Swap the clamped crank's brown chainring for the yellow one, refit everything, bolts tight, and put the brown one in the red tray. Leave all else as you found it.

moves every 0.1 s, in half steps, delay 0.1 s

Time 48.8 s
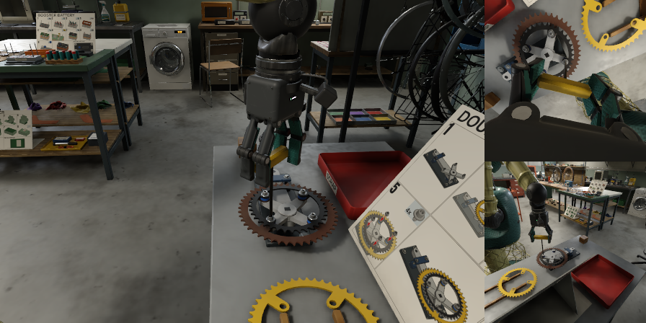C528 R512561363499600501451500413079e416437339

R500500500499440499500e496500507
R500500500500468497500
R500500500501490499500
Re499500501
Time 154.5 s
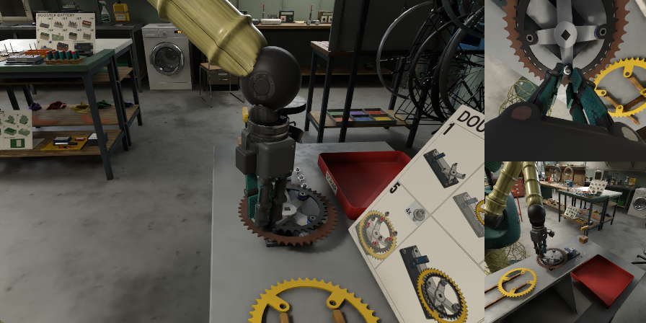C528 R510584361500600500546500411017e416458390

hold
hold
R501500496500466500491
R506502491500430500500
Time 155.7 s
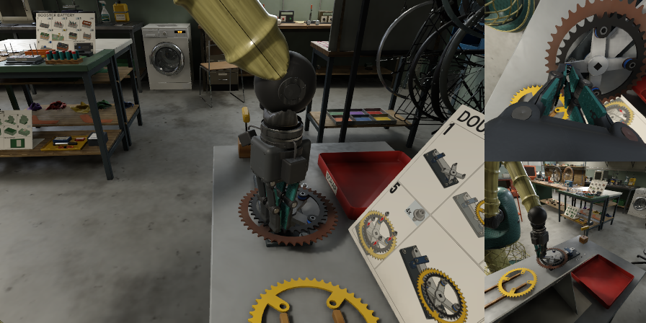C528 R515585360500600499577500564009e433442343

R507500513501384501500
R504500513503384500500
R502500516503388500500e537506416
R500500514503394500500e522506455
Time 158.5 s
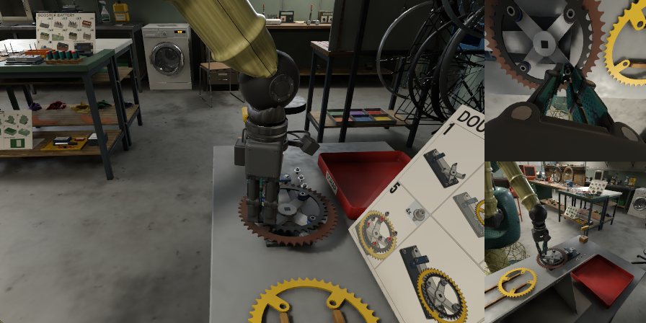C528 R510585364500600500462500408017e430440340

R509500511500616500500e466520618
R511500511500616500500e469528618
R513498507500616500500e471536615
R514498503500616500500e476542611
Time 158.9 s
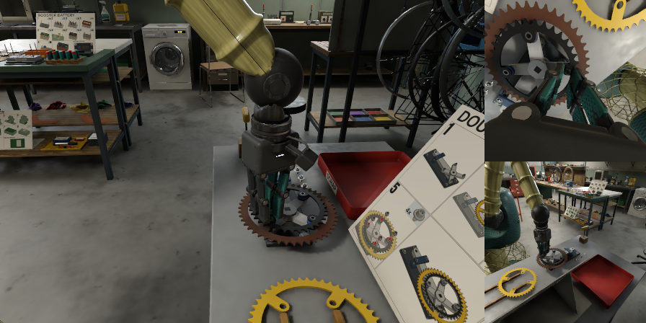C528 R512585366500600501404500471017e423446365

R514500500499614501500e481548608
R513502498499614501500e484554605
R513502496499616499500e487558599
R511500491499616499500e491560592
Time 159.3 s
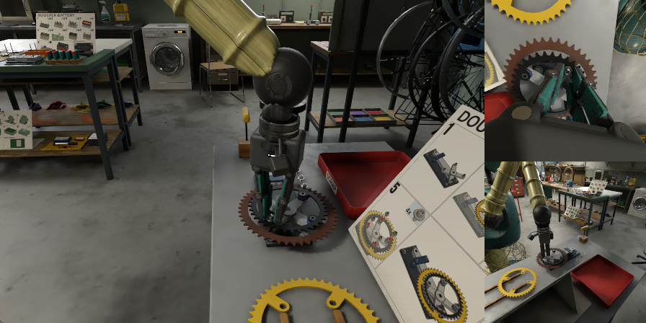C528 R515585366500600500411500546017e421454383

R508498489500616500500e495562585
R507500487500614500500e498562576
R504500487500604500500
R500500489500594500500e502524524
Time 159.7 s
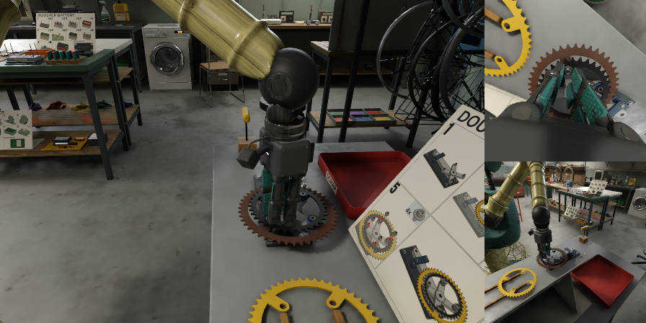C528 R517585363500600500487500599017e419470404

R498500487500590500500e503520517
R498500487500588500500e502510510
R497500492499588501500e500510511
R493500490500590500500e500502503
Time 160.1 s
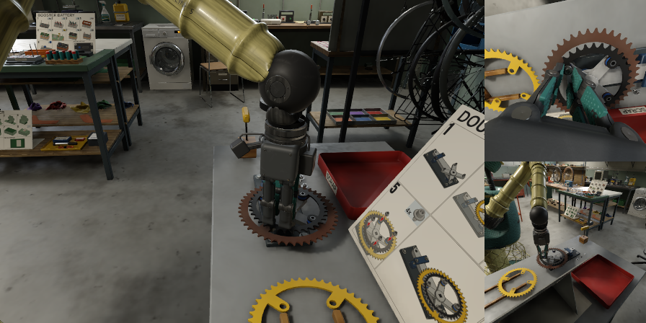C528 R516585361500600500552500585017e419473407

R490500490500590500500e497488489
R490498493500588500500e497478477
R489498494500588500500e494476475
R489500497500590500500e495472470
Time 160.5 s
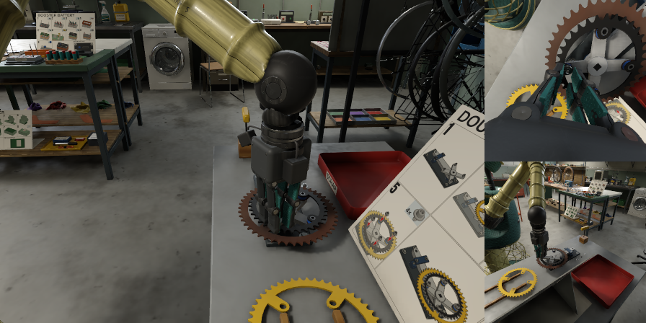C528 R514585359500600500594500533017e418469403

R487500499500588500500e496474473
R489498500500586500500e493480479
R489498503500586500500e494478475
R490498504500586500500e494478475
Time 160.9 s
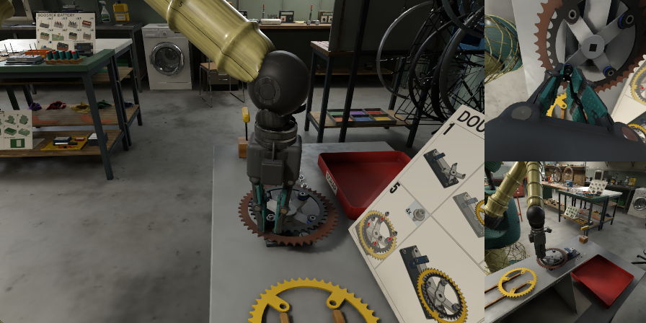C528 R512585359500600500595500468017e417464398

R489500506500586500500e494480475
R490500507500584500500e493484479
R492498506500576500500e494490489
R494498506500560500500e497490489
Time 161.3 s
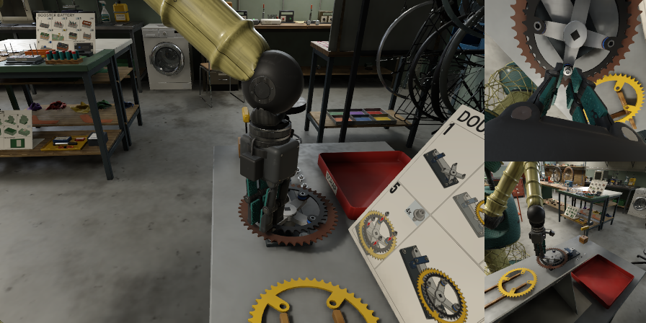C528 R510585361500600500558500419017e416460394

R497500503500532500500e498492490
hold
hold
R503498497500464500491
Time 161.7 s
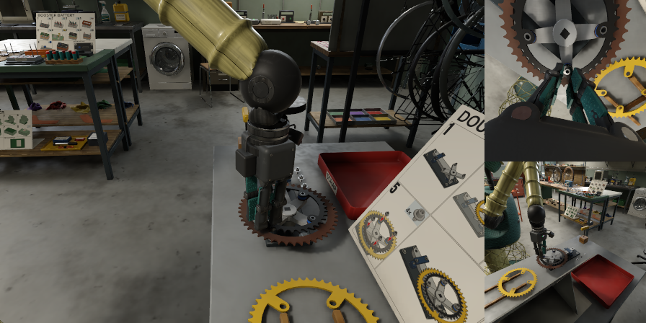C528 R510585361500600500546500411017e415460393

R506498494500428500500
R510498490501404501500
R511500491500390500500
R513500496501386499500
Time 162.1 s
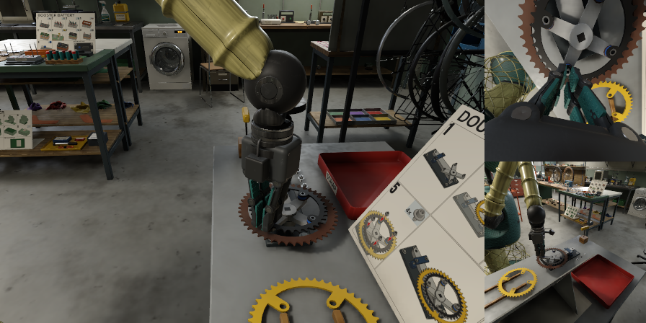C528 R512585359500600499592500460008e421450376

R514500497501384499497
R513500501500384500500
R513500504501384501500
R511500508501384501500e547480381
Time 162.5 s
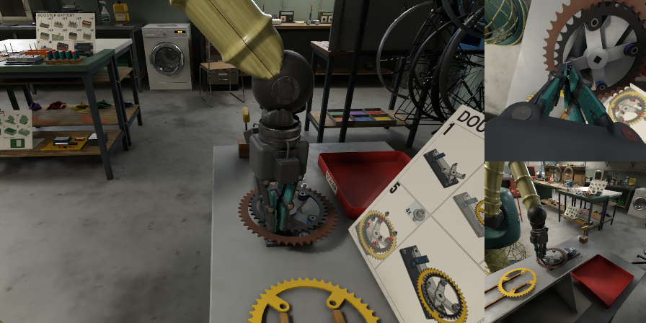C528 R515585360500600499589501546008e429443353

R510500510503384500500
R507500513503384500500
R504500513503386500500
R500500514503390500500
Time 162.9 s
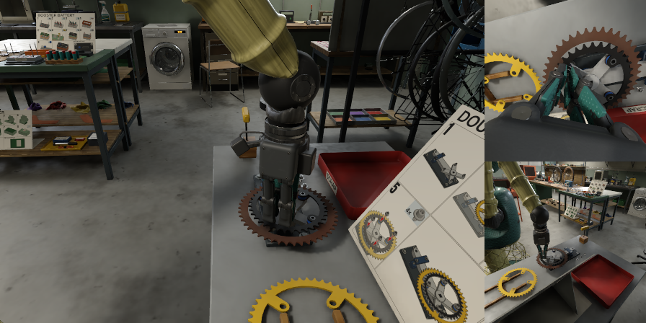C528 R517585362500600499521501598008e439441330

R499500513503394500500e531506435
R496500513501396501500e514504474
R493500513501394501500e506502491
R492500511501396501500e500500497
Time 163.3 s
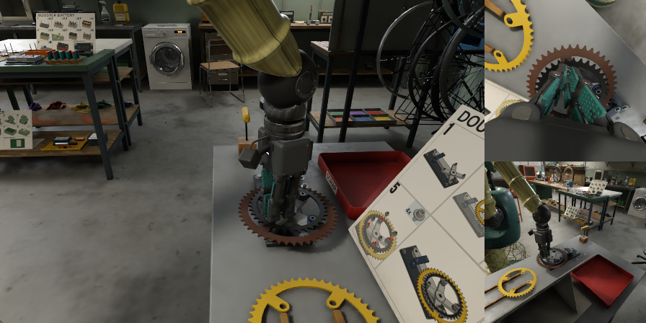C528 R516585365500600499443501582008e442442322

R490500510501398501500e497498500
R487500507501400501500e494498503
R487500504501400501500e490496504
R486500503500400500500e489496506
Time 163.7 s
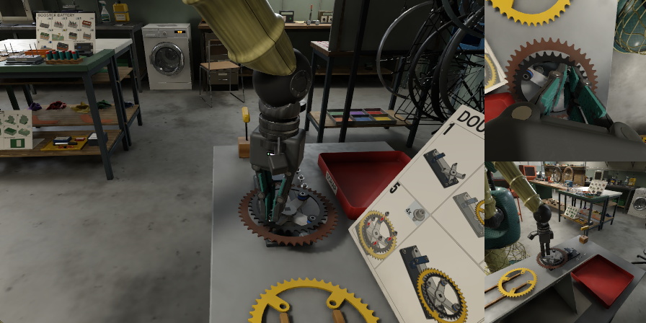C528 R514585366500600500402500520008e441442323

R486500500500400500500e489496506
R487500499501402501500e487496507
R489500497501404501500e487496510
R489500494500406500500e487496510
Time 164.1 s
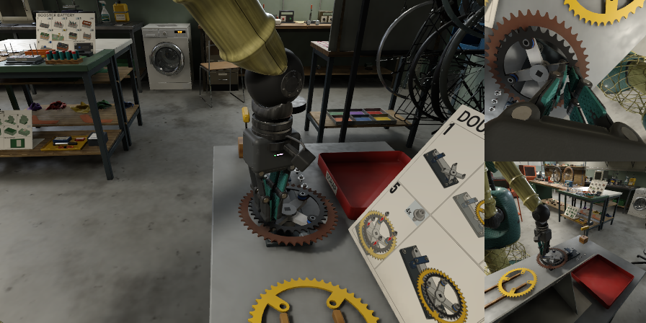C528 R511585366500600500415500448008e438441325

R490500493500408500500e489496509
R491500492499408501500e490496507
R493500490499406501500e490498507
R496500490500414500500e492498506
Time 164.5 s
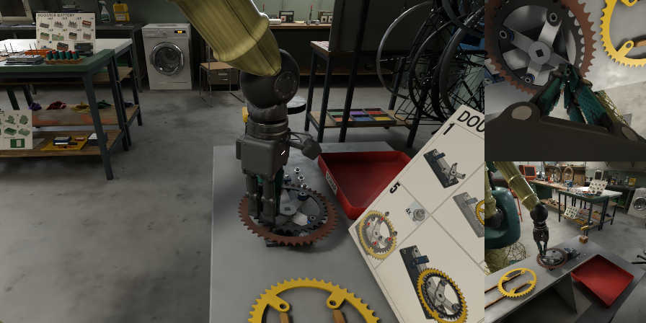C528 R510585364500600500469500405008e435440326

R497500492500426500500e494498506
R499500496499450501500e497498506
R499500499
R499500501500496500500
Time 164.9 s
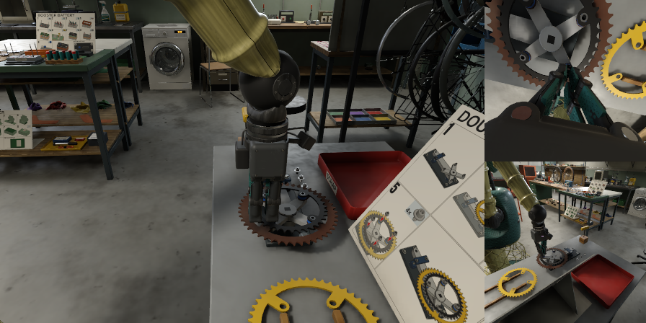C528 R510585362500600500506500400008e435440327

R499500501
R499500501500500500509
R499500504500522500500
R500500508500556500500e479500558
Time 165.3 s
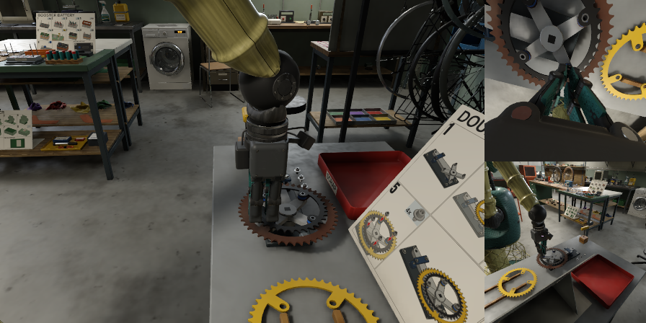C528 R510584363500600500500500400017e434439328

R502500513500586500500
R503500514500604500500e464510608
R506500511500612500500e464518619
R510500510500616500500e467526619
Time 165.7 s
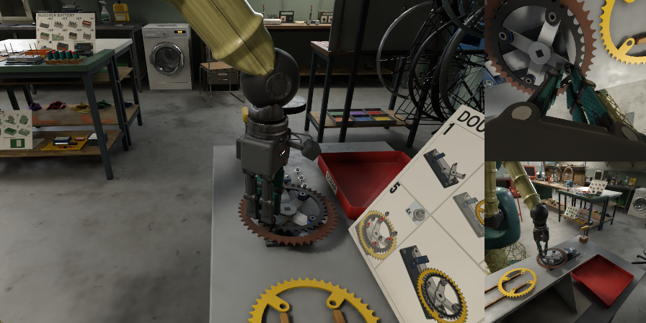C528 R510585365500600500432500426017e427442351

R514498508500616500500e471532615
R514498506500616500500e474540612
R513500501500616500500e478546611
R513500498500616500500e483552606
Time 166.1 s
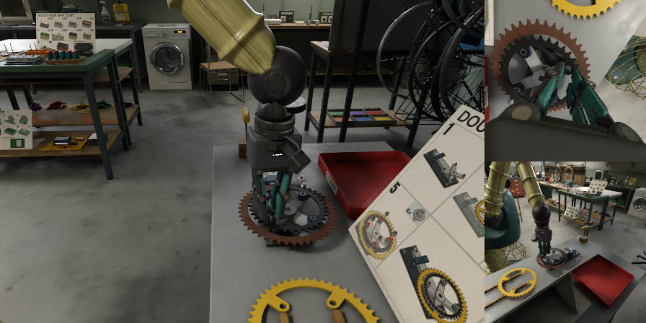C528 R513585366500600500400500506017e421450375

R513500496500614500500e487556599
R513500493499614501500e492560593
R511500489499616501500e495562588
R508500489500616500500e496564581
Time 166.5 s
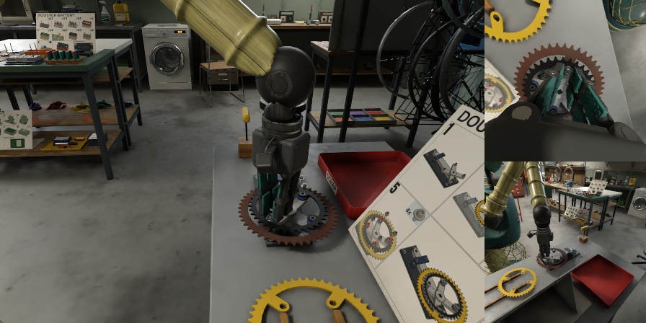C528 R516584365500600500441500581017e419463396

R504502487500608500500e498556565
R501500487500598500500e503526528
R498500487499592501500e503518520
R497500486500588500500e502510510
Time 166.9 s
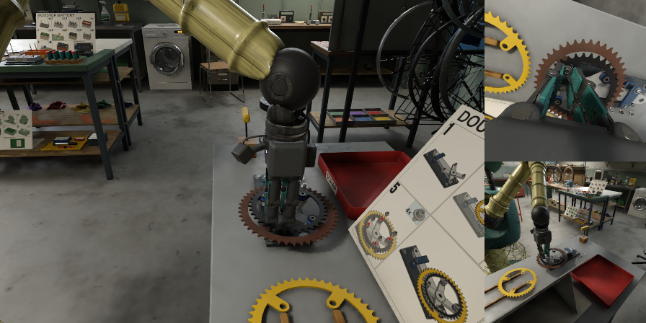C528 R517584362500600501515500599017e419471405

R496502490499588499500e500512511
R494498492500590500500e497502503
R491498492500590500500e498488487
R491500492500588500500e498478479
